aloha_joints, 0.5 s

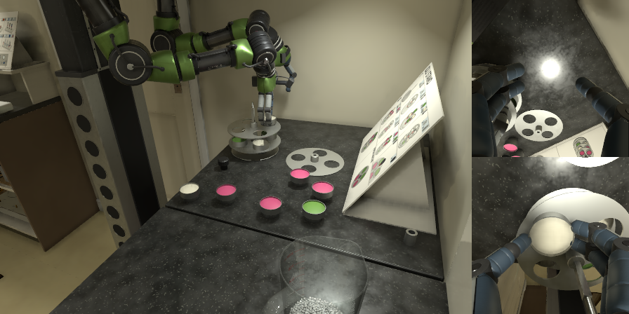R joints -40 12 83 35 -75 117, 426 142 971, 1 -1 -100, 16 -99 1, 45, tips 0 -31 145, 12 32 146, -12 30 147. L joints 6 -15 119 -25 -72 -141, 409 301 1013, 0 0 -100, 71 70 0, 59, tips 0 39 145, 12 -37 146, -12 -38 146. Torso joints 820. Base. Camera 771 -762 1353, -41 78 -48, 90 43 -7
[0.109, -0.266, 2.082, -0.429, -1.264, -2.460, 0.47, 0.000, 0.039, 0.145, 0.012, -0.037, 0.146, -0.012, -0.038, 0.146, -0.693, 0.213, 1.445, 0.602, -1.311, 2.042, 0.36, 0.000, -0.031, 0.145, 0.012, 0.032, 0.146, -0.012, 0.030, 0.147, 0.820, 0.000, 0.000, 0.000]

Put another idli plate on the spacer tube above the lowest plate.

[0.109, -0.265, 2.082, -0.429, -1.263, -2.460, 0.47, 0.000, 0.039, 0.145, 0.012, -0.038, 0.146, -0.012, -0.038, 0.146, -0.694, 0.211, 1.430, 0.604, -1.296, 2.033, 0.38, 0.000, -0.034, 0.145, 0.012, 0.034, 0.146, -0.012, 0.032, 0.147, 0.820, 0.000, 0.000, 0.000]
